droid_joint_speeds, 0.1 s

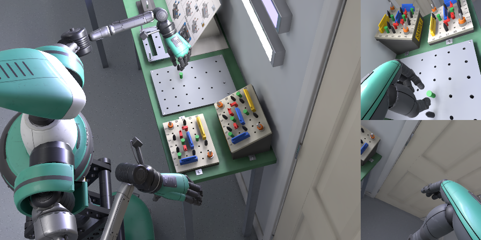R joints 101 84 -71 144 -100 87 -120, 350 -225 341, 0 0 -100, 100 0 0, 96, tips 15 -12 123, 21 106 124, 4 106 125, -13 107 122, -28 104 102. L joints 10 56 2 77 92 -79 -70, 434 455 68, -1 -4 -100, -57 82 -3, 9, tips 15 -29 125, 15 -64 125, 6 -43 74, -10 -40 66, -21 -40 60. Torso joints 334. Base. Camera 336 -831 1652, 4 55 -84, 99 -14 -4

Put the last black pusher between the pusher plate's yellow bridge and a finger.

[0.00, 0.01, 0.00, 0.00, 0.00, -0.01, -0.01, 0.00, 0.000, 0.000, 0.000, 0.000, 0.000, 0.000, 0.000, 0.000, 0.000, 0.000, 0.000, 0.000, 0.000, 0.000, 0.000, 0.13, -0.06, -0.03, -0.37, -0.02, 0.00, -0.38, 0.91, 0.000, 0.000, 0.000, 0.000, 0.000, 0.000, 0.000, 0.000, 0.000, 0.000, 0.000, 0.000, 0.000, 0.000, 0.000, 0.000, 0.000, 0.000, 0.00]
